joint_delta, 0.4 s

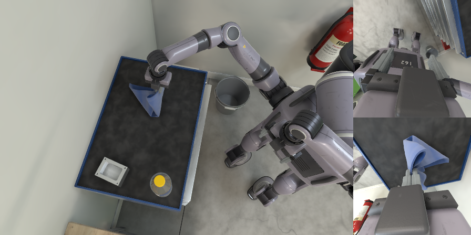R joints -28 129 23 70 123 -91 -44, 449 -513 154, 3 -4 -100, 66 -75 5, 5. L joints 152 -3 -98 70 -28 100 -105, 273 -55 293, 0 0 -100, 0 -100 0, 94. Torso joints 353. Camera 655 -55 1070, -20 -31 -93, -84 54 0

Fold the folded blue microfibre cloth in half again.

R655425425750435541639495 L500500500500500499500500
